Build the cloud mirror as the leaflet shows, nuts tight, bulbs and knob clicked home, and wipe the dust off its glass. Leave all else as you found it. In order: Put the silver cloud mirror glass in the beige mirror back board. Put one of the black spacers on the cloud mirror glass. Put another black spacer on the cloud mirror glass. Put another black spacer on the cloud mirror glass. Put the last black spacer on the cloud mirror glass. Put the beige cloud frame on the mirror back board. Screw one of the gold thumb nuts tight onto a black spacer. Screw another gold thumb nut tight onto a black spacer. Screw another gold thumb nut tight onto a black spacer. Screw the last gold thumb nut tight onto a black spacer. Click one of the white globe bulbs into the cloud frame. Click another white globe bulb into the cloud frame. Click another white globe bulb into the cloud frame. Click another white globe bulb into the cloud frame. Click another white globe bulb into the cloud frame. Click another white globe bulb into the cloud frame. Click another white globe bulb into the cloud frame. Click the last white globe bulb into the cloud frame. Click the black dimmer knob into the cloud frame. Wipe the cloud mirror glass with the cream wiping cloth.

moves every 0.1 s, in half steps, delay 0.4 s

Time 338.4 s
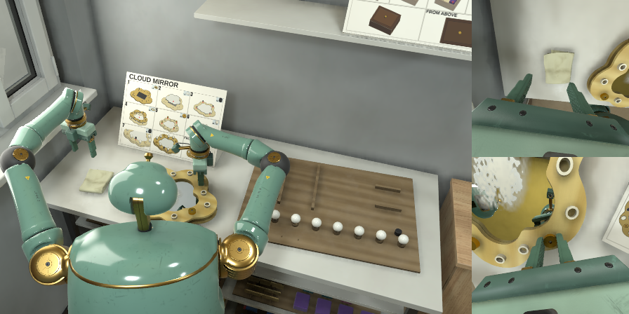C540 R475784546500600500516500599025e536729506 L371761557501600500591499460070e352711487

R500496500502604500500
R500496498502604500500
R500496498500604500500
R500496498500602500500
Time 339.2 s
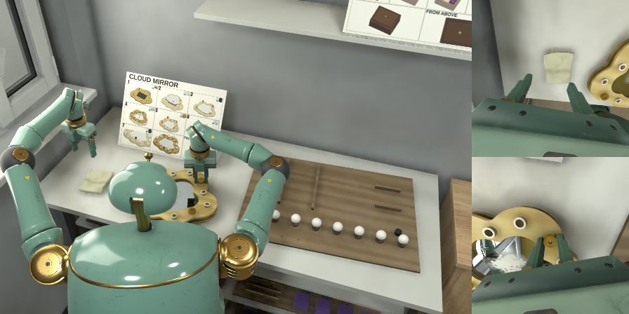C540 R475784546500600500599500483025e536735507 L371761557501600500592499460070e352711487

R500498498500606500500
R500498498500604500500e496526504
R500498498500594500500
R500500498500574500500
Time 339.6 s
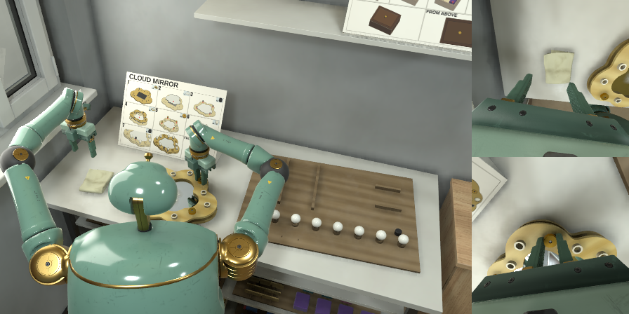C540 R475783546500600500565500424024e536737508 L371761557501600500591499460070e352711487

R500500498500546500500
R500500498500520500500
hold
hold
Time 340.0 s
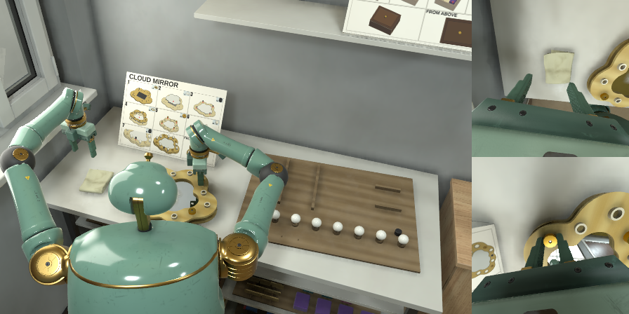C540 R475783546500600500496500400025e535742508 L371761557501600500591499460070e352711487

hold
hold
R500500498500512500500
R500500498500530500500
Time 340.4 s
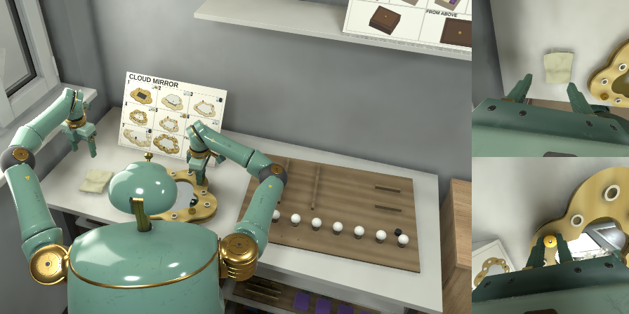C540 R475783546500600500474500403024e535743509 L371761557501600500591499460070e352711487

R500500498500548500500
R502500498500564500500
R502500498500572500500
R500498498500570500500
R500498498500556500500
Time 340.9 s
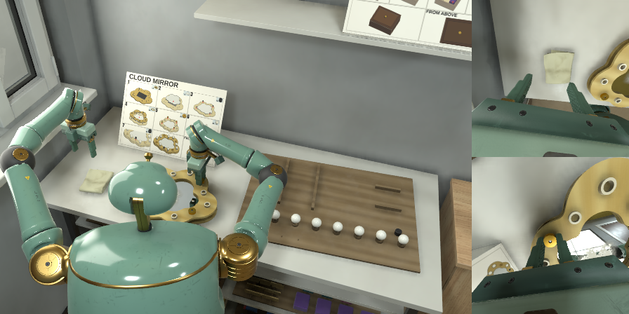C540 R475783546500600500456500410024e535744509 L371761557501600500591499460070e352711487

R500498498500540500500
R500500498500522500500
hold
hold
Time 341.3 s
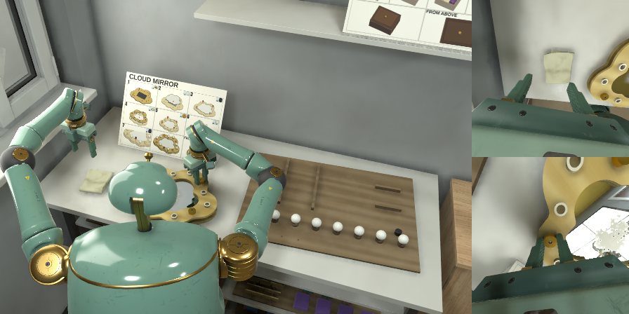C540 R475783546500600500421500438025e535746509 L371761557501600500591499460070e352711487

hold
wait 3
R500498500500498500514
R500498500500498500510
hold
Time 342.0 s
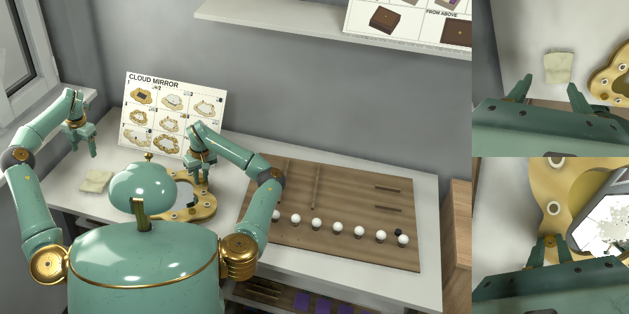C540 R475783545500600500413500450024e534748509 L371761557501600500591499460070e352711487

hold
R500498498500486500500
R500498498500466500500
R500500498500440500500
R500500498500414500500
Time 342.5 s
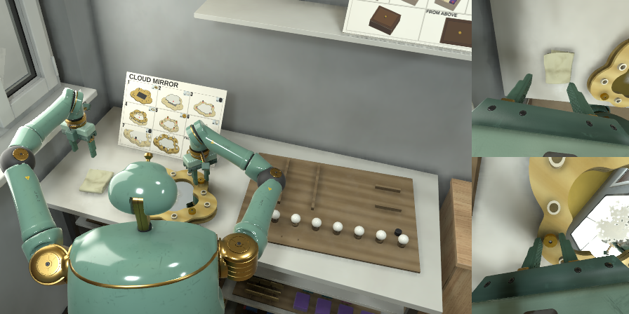C540 R475783546500600500413500450034e534747509 L371761557501600500592499460070e352711487

R502498500500398500500
R502496500500394500500
R500498498500406500500
R500498498500426500500
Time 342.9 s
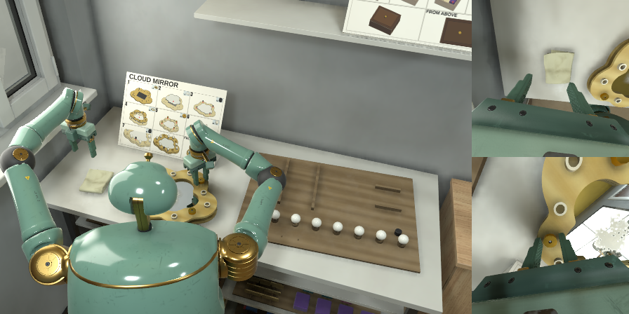C540 R475784546500600500429500429034e535746509 L371761557501600500591499460070e352711487

R500498498500454502500
R500498498500480500500
R500498498500496500500
hold
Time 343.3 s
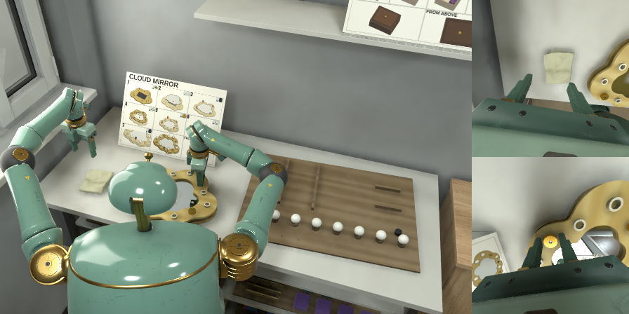C540 R475784546501600500497500400034e535741508 L371761557501600500591499460070e352711487

R500498500500500500495
R500498500500500500500
hold
hold
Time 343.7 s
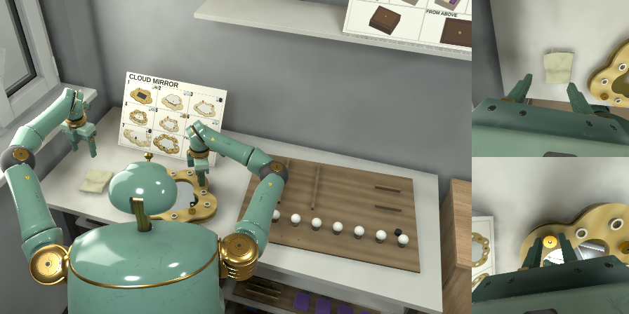C540 R475783546500600500518500402034e536740508 L371761557501600500591499460070e352711487

R500498498500500500472
hold
hold
hold
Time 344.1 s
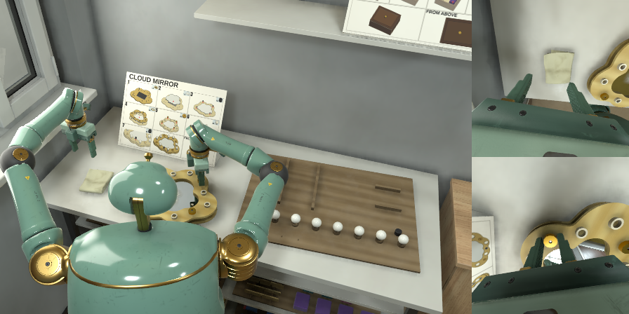C540 R475783546500600500518500402029e536740508 L371761557501600500591499460070e352711487

R500498498500504500500
R500498498500524500500
R500498498500548500500
R500500498500576500500
R500500498500598500500
R500500498500606500500
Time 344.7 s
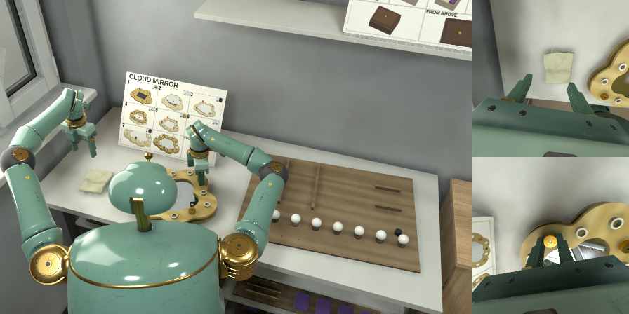C540 R475783546500600500516500401025e536740508 L371761557501600500591499460070e352711487

R502500498500604500500
R502500498500588500500
R500500498500562500500
R500500500500534500500
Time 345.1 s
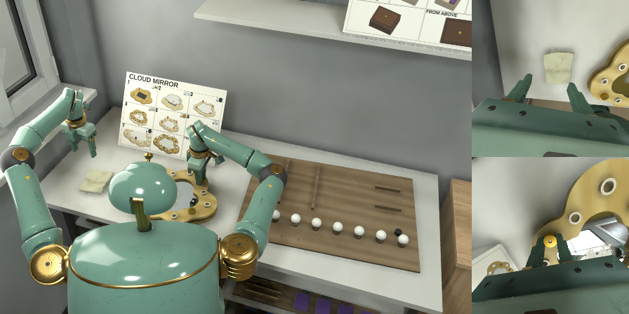C540 R475783546500600500457500410025e535743509 L371761557501600500592499460070e352711487

hold
hold
hold
hold
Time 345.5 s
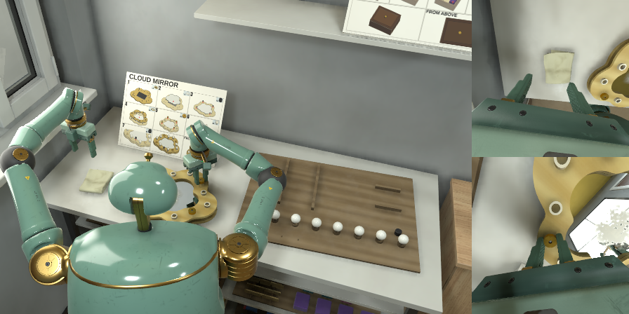C540 R475783546500600500415500448024e535746509 L371761557501600500591499460070e352711487

R500500498500498500514
R500500498500498500512
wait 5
R500498498500500500500
hold
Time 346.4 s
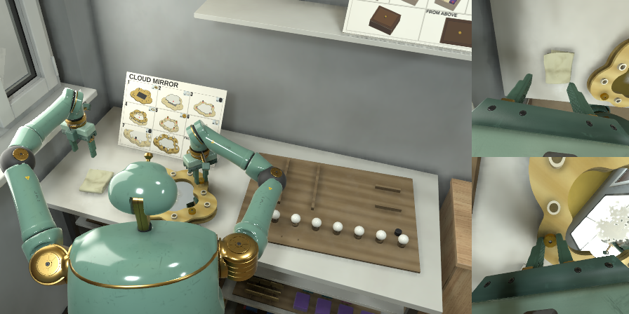C540 R475783546500600500414500450024e535747509 L371761557501600500591499460070e352711487

hold
R500494500
R500490500
R500480498
R500470498
R500464498500496500500
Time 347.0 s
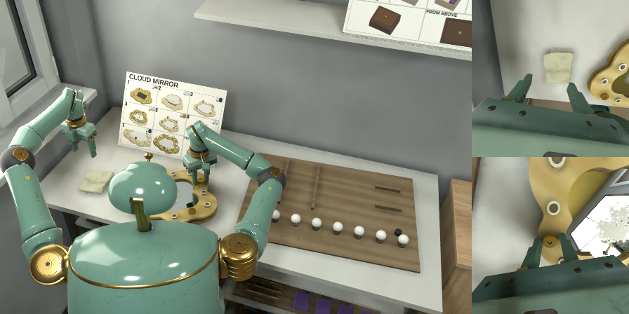C540 R475784545500600500414500449036e535747509 L371761557501600500591499460070e352711487

R502464498500486500500
R510468493500476500500
R521476483500468500500
R534486474500464500504
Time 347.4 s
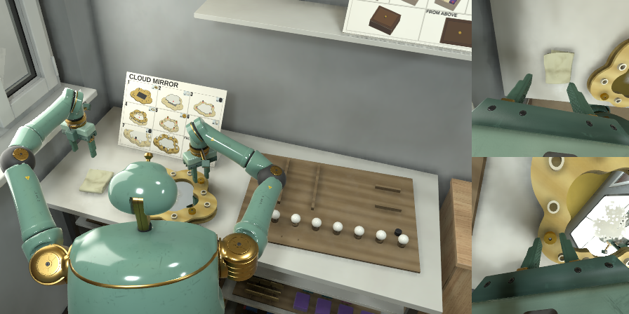C540 R475780546500600500414500449036e534744509 L371761557501600500591499460070e352711487

R542494469500464500500
R546498465500462500500
R546500465500462498500
R546502467500462498500
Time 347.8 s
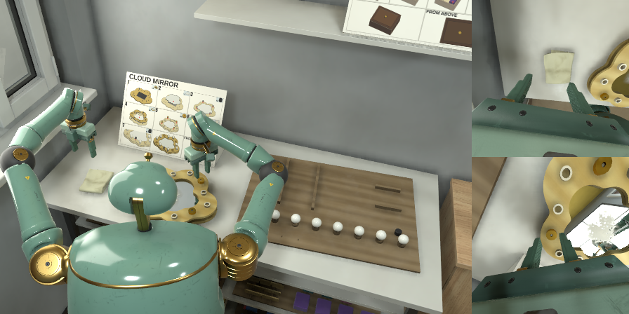C540 R477773544500600500423500436036e536739508 L371761557501600500591499460070e352711487

R546502467498462500500
R548500467498464500500
R548498465498464500500
R546500465500462500505
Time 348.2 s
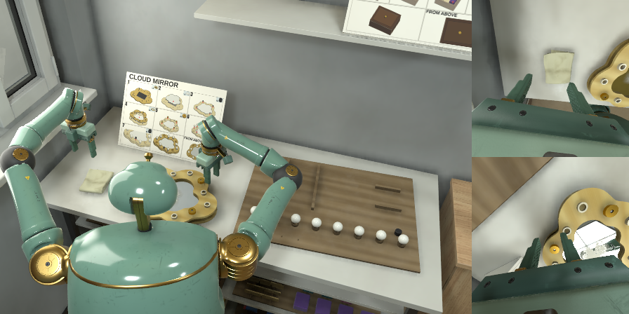C540 R487773537500600501445501417040e547738502 L371761557501600500591499460070e352711487

R546502465500462498500
R546500465498464498500
R546500465498464500500
R546502467500462500500
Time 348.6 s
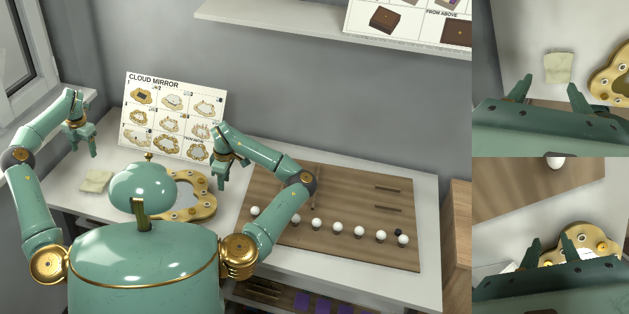C540 R497773530500600500471500404040e557738495 L371761557501600500591499460070e352711487

R546500465500462500500
R546500465500462500500
R546500465498464498500
R542504469498466498500
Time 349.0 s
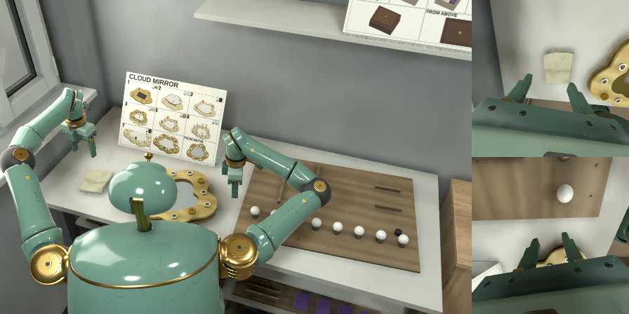C540 R507774522500600500499500400045e566738486 L371761557501600500591499460070e352711487

R536512473500470500500
R525522480500478500500
R511532489
R502534498
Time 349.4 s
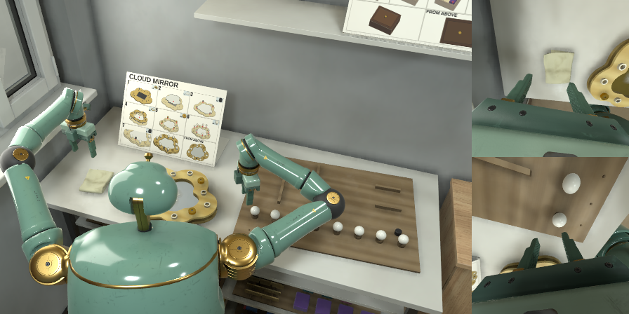C540 R517774515500600500528500404045e574738475 L371761557501600500591499460070e352711487

R500530500
R500524498
R500518498
R500514500
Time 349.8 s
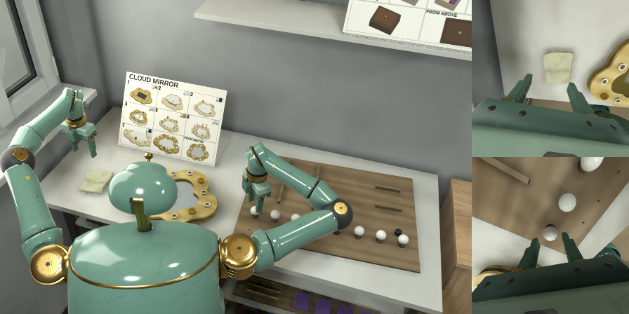C540 R523779511500600500543500410045e578741468 L371761557501600500592499460070e352711487

R502508500
R502504498
hold
hold
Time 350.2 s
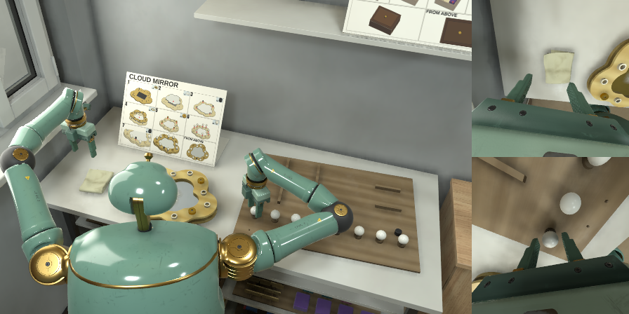C540 R523785511500600500543500410045e579743468 L371761557501600500591499460070e352711487

hold
R502498498500500500495
R504498498500500500490
hold
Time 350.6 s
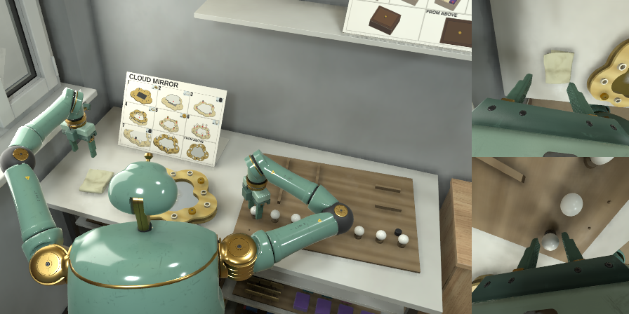C540 R523786511500600500543500410045e579743467 L371761557501600500591499460070e352711487

hold
R500500500500500500490
hold
hold
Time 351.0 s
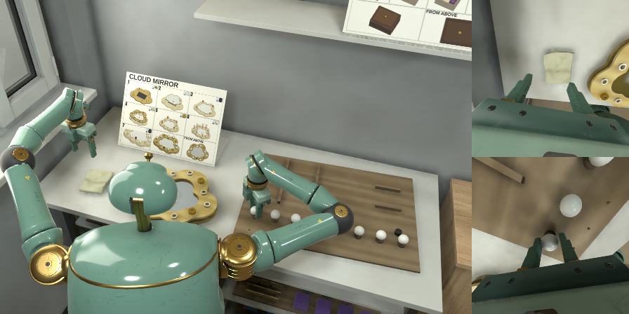C540 R523786511500600500543500410035e579743467 L371761557501600500591499460070e352711487

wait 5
R500496498
R500490498
R500484500
R500478500
R500470498
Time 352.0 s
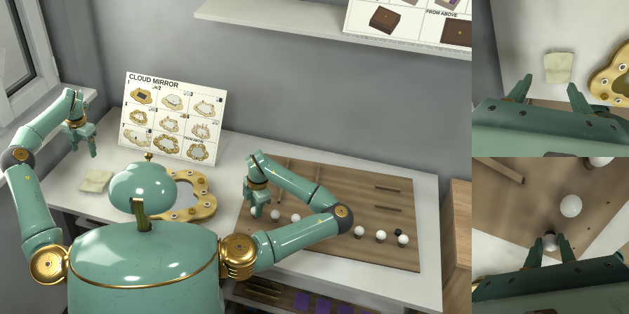C540 R523786511500600499543499410030e579743467 L371761557501600500591499460070e352711487

R500462498
R500456500500498500500
R496452500500496500500
R474452504500494500500
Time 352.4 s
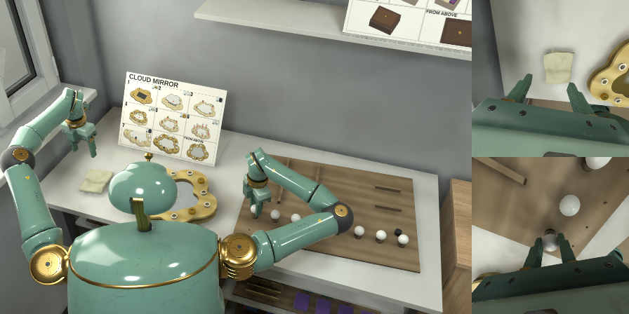C540 R523783511500600500543500410030e579743467 L371761557501600500591499460070e352711487

R451458511500490500500
R427476517500486500500
R411492520500484500500
R405500523500484500500
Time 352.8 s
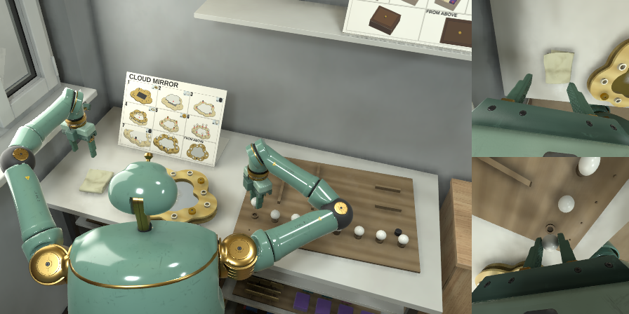C540 R523774511500600500544500410030e578739469 L371761557501600500591499460070e352711487

R405500523500484502500
R405500521502482502500
R405500521502482502500
R405502521500484502500
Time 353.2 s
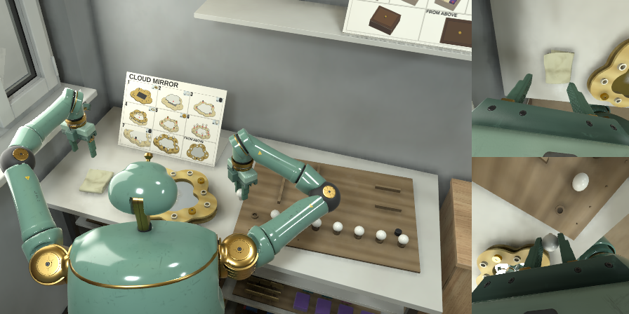C540 R506768515501600499554499416030e565734487 L371761557501600500592499460070e352711487

R405502523500484502500
R403502523502484502500
R403500523502484502500
R405500523502482502500
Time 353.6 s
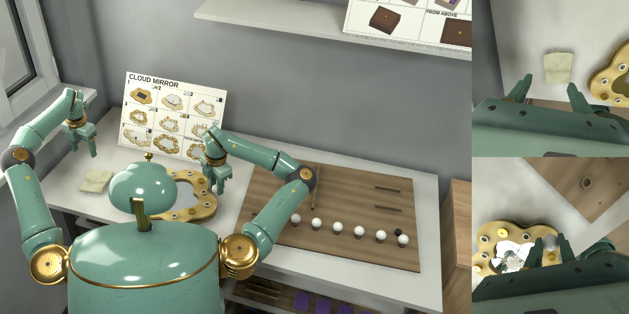C540 R488768520501600500563499422030e553733497 L371761557501600500591499460070e352711487

R405500523500482502500
R403500523502484502500
R403500523502484500500
R405498523502484502500
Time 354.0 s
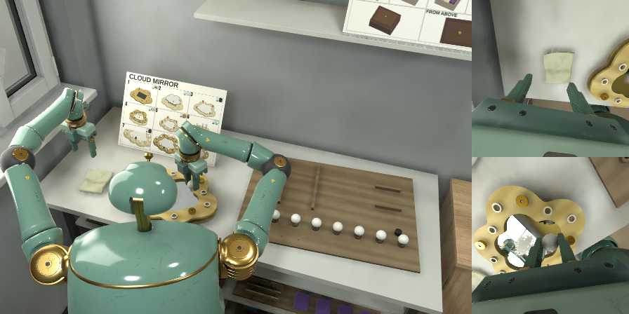C540 R467769525501600499572499431030e534731507 L371761557501600500591499460070e352711487

R405498523502484502500
R405500523502484502500
R405500523502482502500
R411500522502484502500
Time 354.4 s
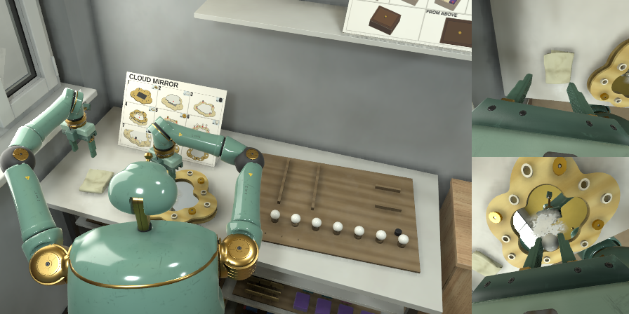C540 R445769530501600499581498441030e513728511 L371761557501600500591499460070e352711487

R421500521502486502500
R447508516502490502500
R472514508
R490514505
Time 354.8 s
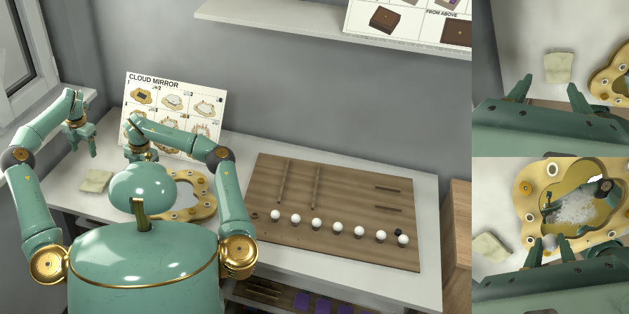C540 R425769535501600499587499452030e490726509 L371761557501600500592499460070e352711487

R498508502
hold
hold
R500498498
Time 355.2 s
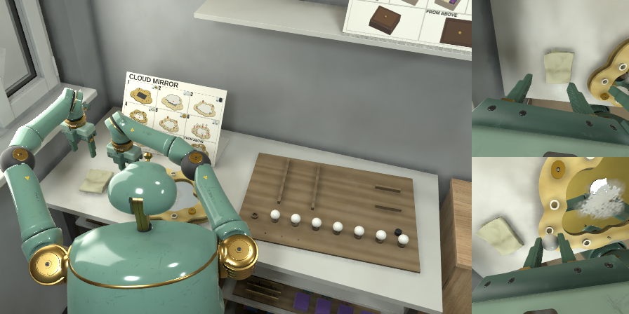C540 R412771538500600499591499458030e475727504 L371761557501600500592499460070e352711487

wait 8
R502504496
R502510494
R502514496
R500516498
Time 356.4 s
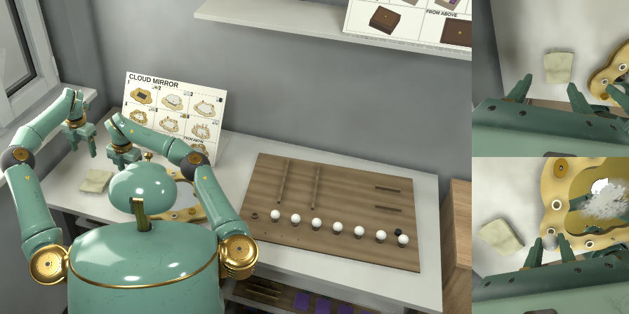C540 R412772538500600500591500458030e475728504 L371761557501600500591499460070e352711487

R500516498
R500514498
R500510500
R500506500
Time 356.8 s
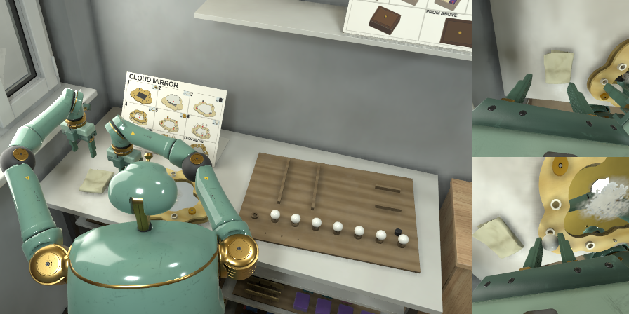C540 R412774538500600500591500458030e476729505 L371761557501600500591499460070e352711487

R500506498
R500506498
R500504498
hold
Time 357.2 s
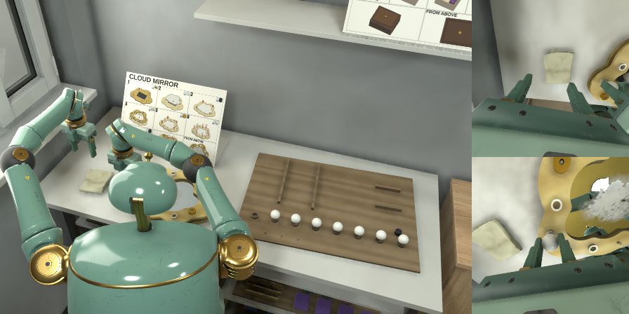C540 R412778538500600500591500458030e476731506 L371761557501600500591499460070e352711487

hold
hold
hold
R500502498
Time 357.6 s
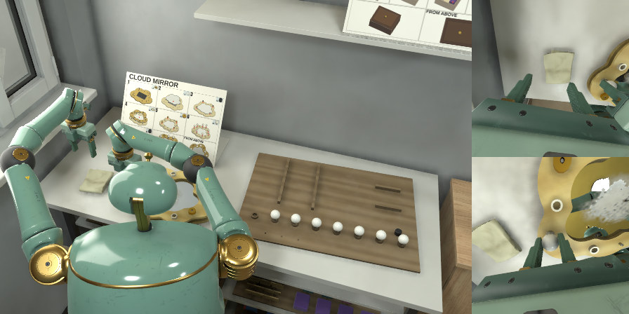C540 R412779538500600500591500458030e476732506 L371761557501600500591499460070e352711487

R500506498
R500506498
R500506498
hold
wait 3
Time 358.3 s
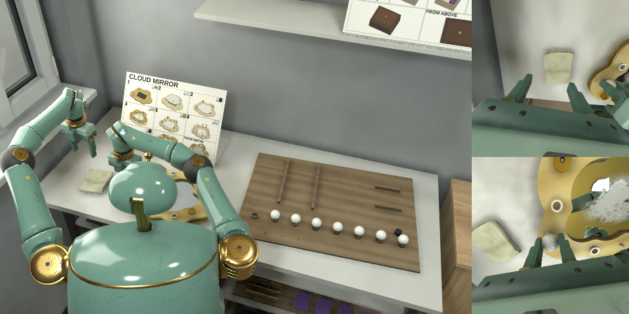C540 R412779538500600500591500458030e476733506 L371761557501600500591499460070e352711487

hold
R500508498
hold
R500512498
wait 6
R500508498
R500504498
R500500498
R500498498
R500496498
R500494498
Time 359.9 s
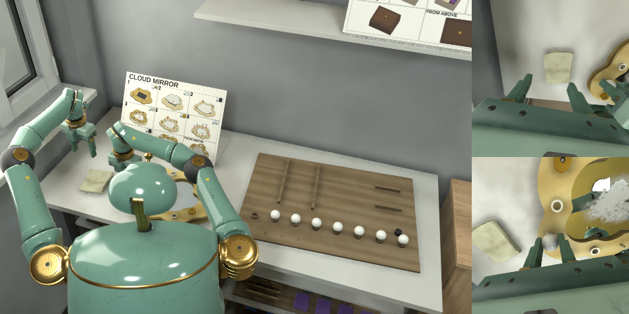C540 R412779538500600500591500458030e477733506 L371761557501600500591499460070e352711487

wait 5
R500498498500500500492
R500500498
R500506498
R500510498
R500514498
R500518496
R500522496
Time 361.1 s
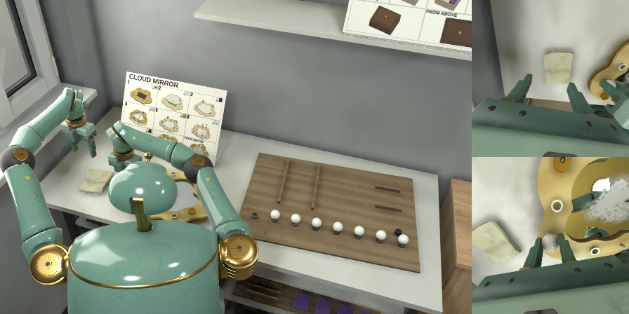C540 R412779538500600500591500458030e477733506 L371760557501600500592499460070e352711487

R500524496
hold
hold
hold
hold
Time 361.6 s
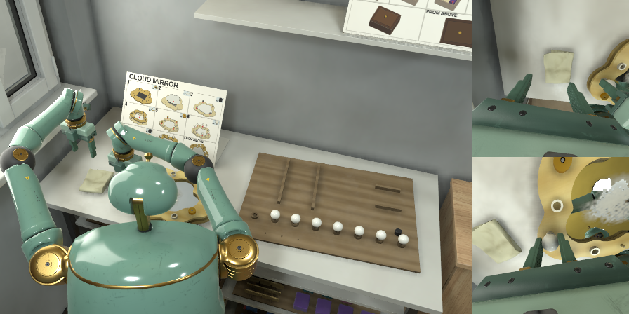C540 R412779538499600501591501458030e477733506 L371760557501600500592499460070e352711487

hold
R500514496
R500506496
R500502496
R500496496
R502494496
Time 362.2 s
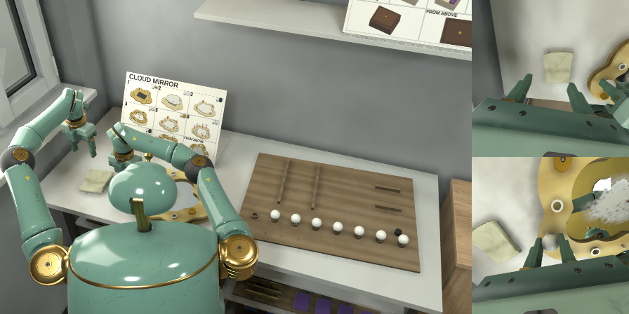C540 R412780538499600501591501458030e477733506 L371761557501600500591499460070e352711487

R502492496
hold
R500494498
hold
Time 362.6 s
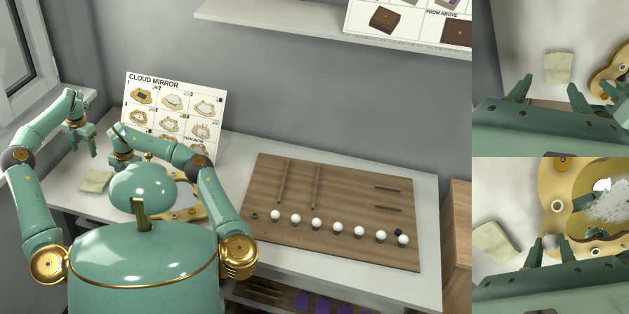C540 R412780538500600500591501458030e477733506 L371761557501600500591499460070e352711487

hold
hold
hold
hold
